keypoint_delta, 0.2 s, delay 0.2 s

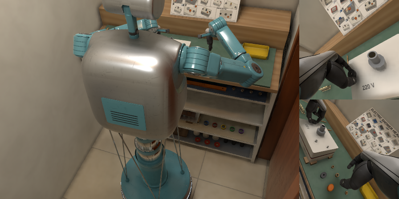R 223 1006 1260, 0 100 0, -1 0 100, 25, tips 15 19 124, 16 75 126, 6 44 74. L -59 1053 1396, 1 100 -1, -6 0 -100, 12, tips 14 -28 124, 15 -65 125, 7 -44 64. Base. Camera 1984, -8 74 66, 99 10 0

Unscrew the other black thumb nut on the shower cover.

Rt500499500i500500500m500500500 L500500499506500513492500488t502490498i501509498m500500500
